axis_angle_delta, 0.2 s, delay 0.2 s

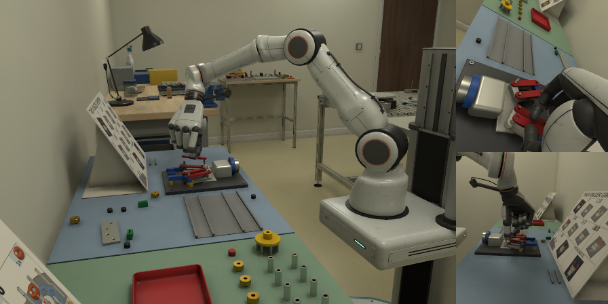R 504 -373 882, 1 -1 -100, 47 88 -1, 1, tips 25 51 155, 26 82 157, 10 64 89, -15 61 80, -32 59 72. Base. Camera 765 870 1264, -28 -92 -28, -96 29 -2

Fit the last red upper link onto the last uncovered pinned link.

position: 0.1 -0.1 -0.9; rotation: 0.13 0.95 -0.29 0.1; gripper: 0.0; thumb: 0.1 0.9 -0.4; index: 0.1 -0.8 -0.4; middle: 0.0 0.0 0.0; ring: 0.0 0.0 0.0; little: 0.1 0.0 0.0
base: 0.0 0.0 0.0
